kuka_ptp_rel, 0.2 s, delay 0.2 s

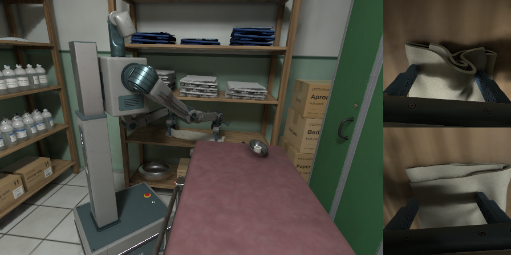R joints 51 -15 28 -2 -60 66, 799 -5 590, 31 19 -93, -76 -54 -36, 93. L joints 17 12 86 16 -100 125, 575 318 573, 6 -7 -100, 82 58 0, 94. Torso joints 596. Camera -334 -1102 1199, 59 74 -33, 79 -61 2

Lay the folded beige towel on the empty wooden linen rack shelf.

R: PTP_REL {A1 -0.49, A2 0.33, A3 1.74, A4 2.24, A5 -1.44, A6 -0.76}
R: GRIP(96.1)
L: PTP_REL {A1 -0.45, A2 -0.01, A3 1.24, A4 -0.12, A5 0.24, A6 0.38}
L: GRIP(94.1)
